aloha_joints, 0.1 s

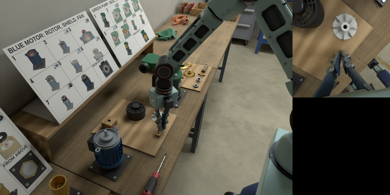R joints 37 48 32 109 -43 35 -125, 490 -93 35, 1 0 -100, -53 -85 0, 7. Torso joints 380. Camera 167 527 719, 43 -67 -61, -84 -54 -1
[0.643, 0.841, 0.559, 1.897, -0.752, 0.615, -2.187, 0.05, 0.380]

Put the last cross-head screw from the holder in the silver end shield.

[0.654, 0.823, 0.575, 1.901, -0.737, 0.631, -2.196, 0.00, 0.380]
